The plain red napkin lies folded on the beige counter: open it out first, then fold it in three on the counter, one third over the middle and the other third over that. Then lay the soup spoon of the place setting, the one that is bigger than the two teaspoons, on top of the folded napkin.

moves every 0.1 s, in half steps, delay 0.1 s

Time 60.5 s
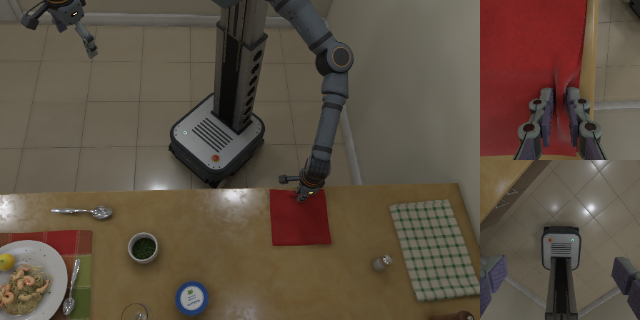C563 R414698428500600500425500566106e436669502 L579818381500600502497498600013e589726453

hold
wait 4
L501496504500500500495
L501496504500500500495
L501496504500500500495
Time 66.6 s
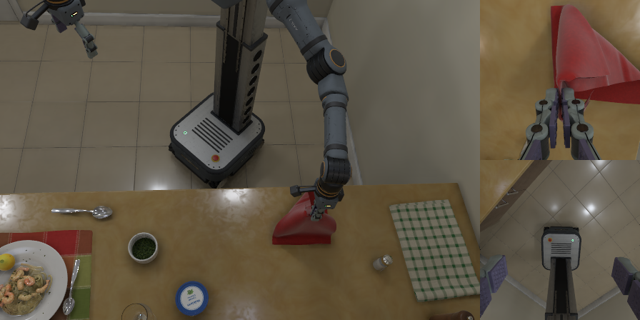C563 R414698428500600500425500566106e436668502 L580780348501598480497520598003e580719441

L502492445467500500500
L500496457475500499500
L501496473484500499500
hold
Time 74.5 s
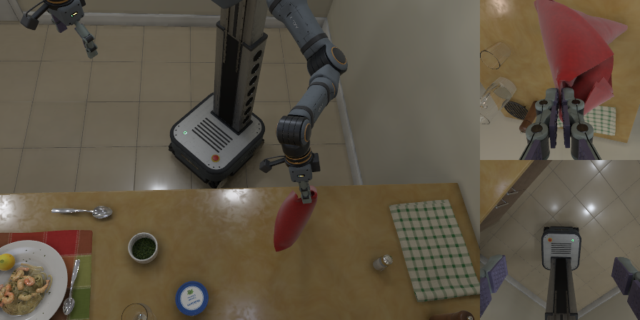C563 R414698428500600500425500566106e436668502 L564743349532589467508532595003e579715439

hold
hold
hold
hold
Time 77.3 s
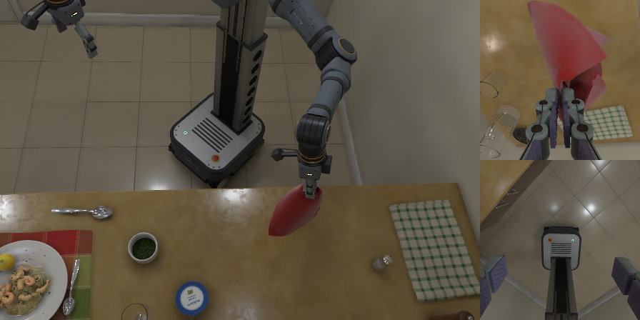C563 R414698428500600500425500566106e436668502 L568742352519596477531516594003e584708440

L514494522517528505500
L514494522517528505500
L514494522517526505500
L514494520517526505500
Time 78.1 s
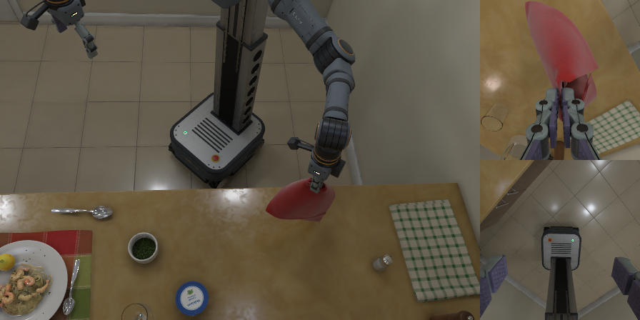C563 R414698428500600500425500566106e436668502 L571741356509599490555503583003e582708439

L504496511506510501500
hold
hold
hold
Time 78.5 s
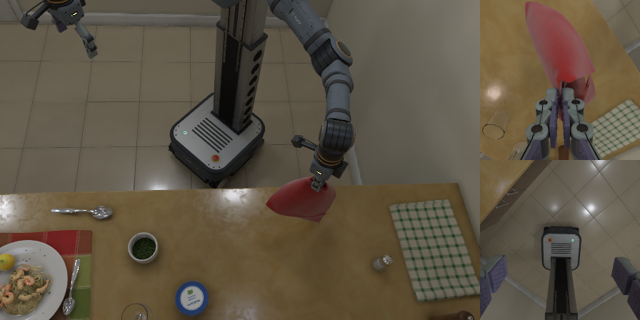C563 R414698428500600500425500566106e436668502 L572741357507600494559501581003e580708438

hold
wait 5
L501502514
L504508520502500502500
L506516529506500501500
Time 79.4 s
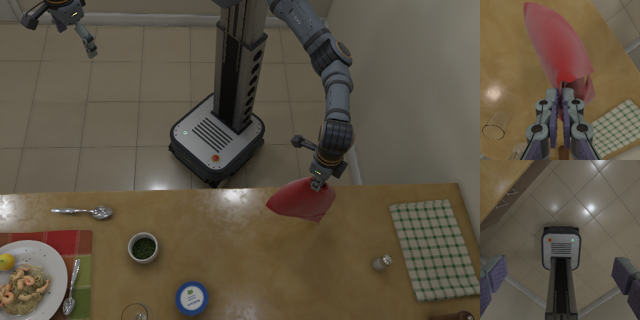C563 R414698428500600500425500566106e436668502 L572741357508600494560500580003e580709438

L507524535511498502500
L507532535513498502500
L508536529511498502500
L507540515502498502500
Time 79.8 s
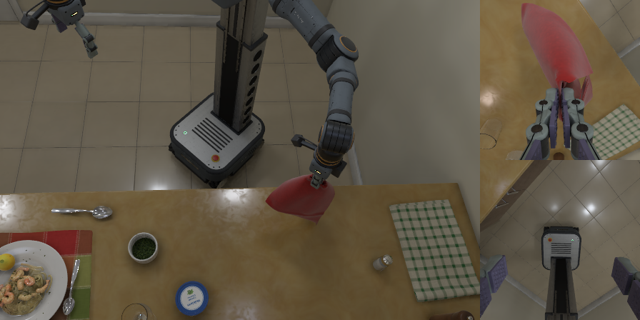C563 R414698428500600500425500566106e436668502 L573745361507600499559497581003e584706440

L506542501494498503500
L509542484486498503500
L509540474482498503500
L512540465480498504500
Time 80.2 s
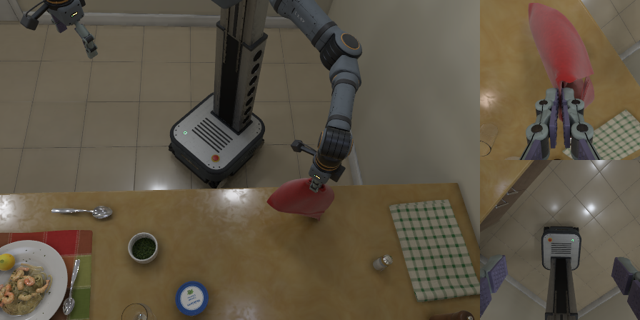C563 R414698428500600500425500566106e436668502 L574752360506600497558499581003e586705442

L513540461480498504500
L511540461480496504500
L509540462480494502500
L507538462478494502500
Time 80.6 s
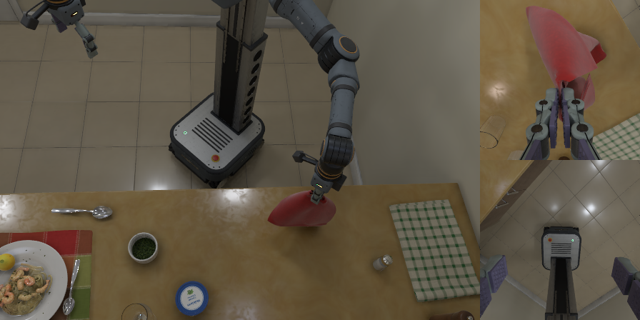C563 R414698428500600500425500566106e436668502 L576758353504599488557508582003e585708442

L507538464478492502500
L507538464478492504500
L509538464478492504500
L509538464478492504500
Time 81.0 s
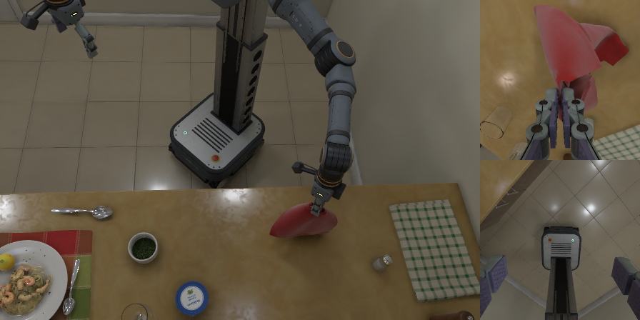C563 R414698428500600500425500566106e436668502 L577765347503598478553517583003e584711442

L507538462478494502500
L507538464478492502500
L505538464478490504500
L505538464478488504500
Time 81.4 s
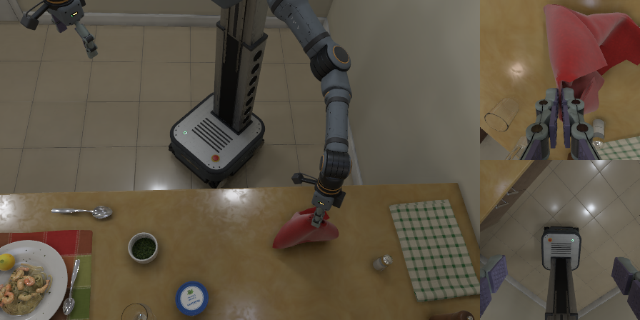C563 R414698428500600500425500566106e436668502 L578771341502595468550527583003e582716441

L506538466480488504500
L506536468482488503500
L505532473484490503500
L504524479486492503500
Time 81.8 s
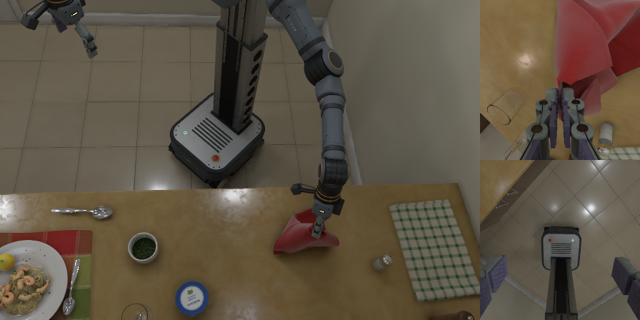C563 R414698428500600500425500566106e436668502 L579777335502591460544535583003e578720440

L504518487490494502500
hold
L502502500496496501500
L501498504
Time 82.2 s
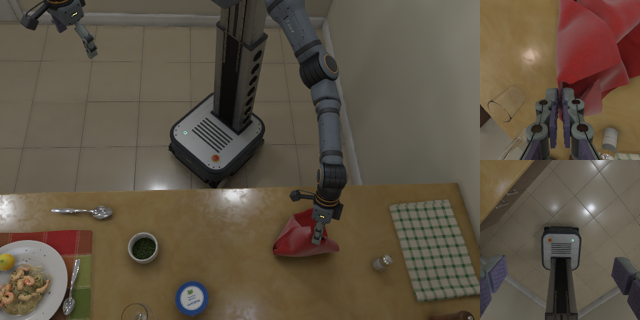C563 R414698428500600500425500566106e436668502 L580780332502589455541540582003e575722439

hold
hold
hold
hold
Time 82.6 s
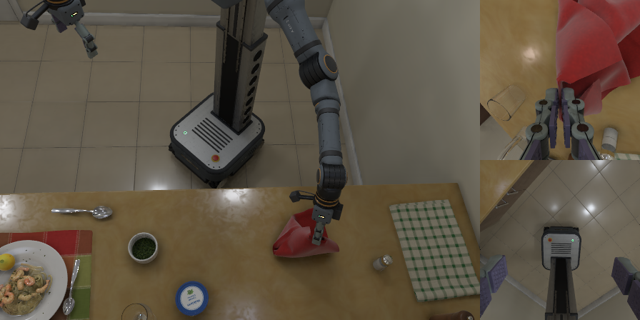C563 R414698428500600500425500566106e436668502 L580780332503589455540540582003e575723439

L499496506
hold
hold
L499494506
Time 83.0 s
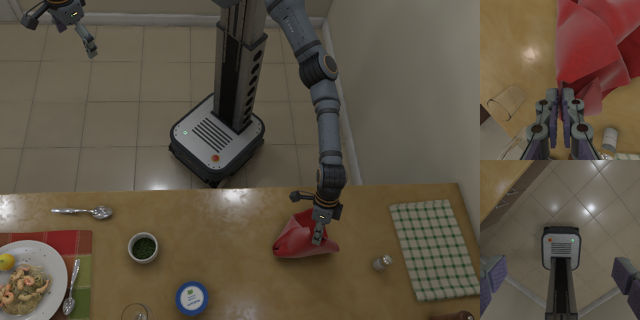C563 R414698428500600500425500566106e436668502 L580780332503589455540540582003e575723439

hold
hold
L499496506
hold
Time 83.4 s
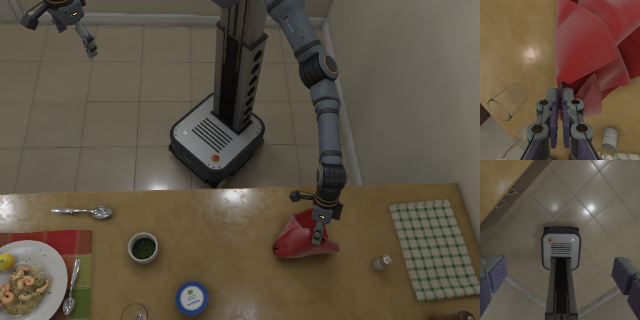C563 R414698428500600500425500566106e436668502 L580780332503589455540540582003e575723439

hold
hold
hold
hold
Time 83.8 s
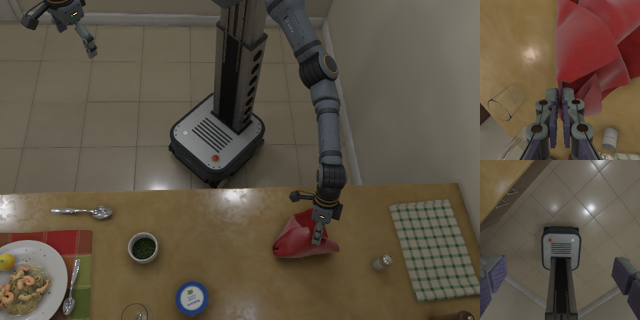C563 R414698428500600500425500566106e436668502 L580780332503589455540540582003e575723439

hold
hold
hold
hold
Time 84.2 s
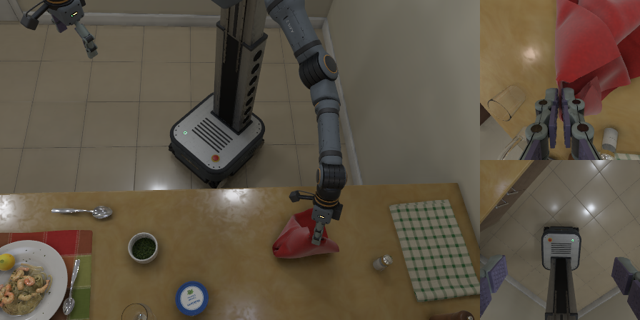C563 R414698428500600500425500566106e436668502 L580780332503589455540540582003e575723439

hold
hold
hold
hold
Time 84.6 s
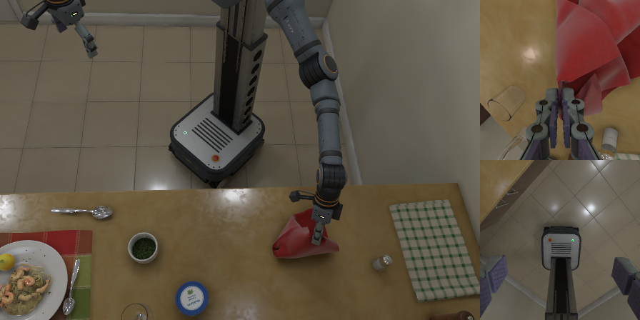C563 R414698428500600500425500566106e436668502 L580780332503589455540540582003e575723439

hold
hold
hold
hold
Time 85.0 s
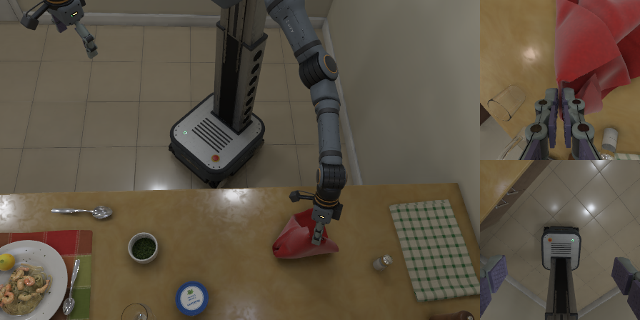C563 R414698428500600500425500566106e436668502 L580780332503589455540540582003e575723439

hold
hold
hold
hold
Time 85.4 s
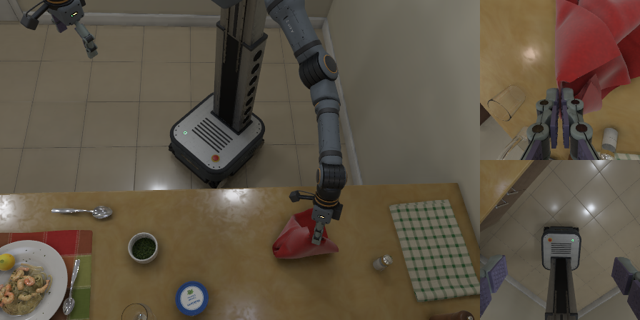C563 R414698428500600500425500566106e436668502 L580780332503589455540540582003e575723439

hold
hold
hold
hold
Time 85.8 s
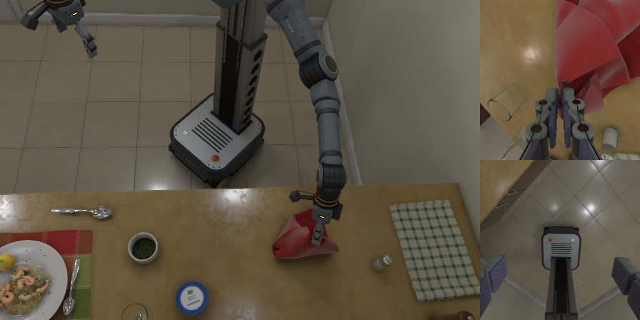C563 R414698428500600500425500566106e436668502 L580780332503589455540540582003e575723439

hold
hold
hold
hold
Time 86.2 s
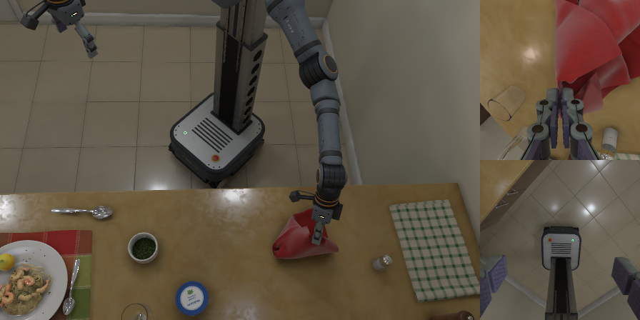C563 R414698428500600500425500566106e436668502 L580780332503589455540540582003e575723439

hold
hold
hold
hold
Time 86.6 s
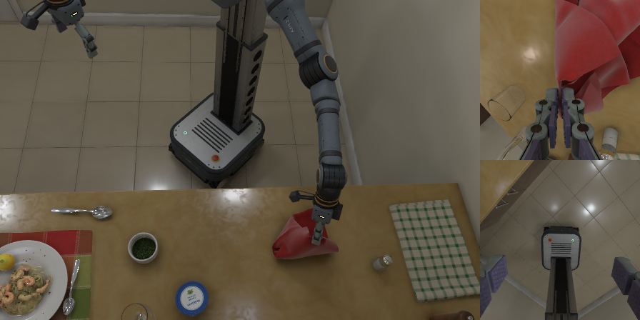C563 R414698428500600500425500566106e436668502 L580780332503589455540540582003e575723439

hold
hold
hold
hold
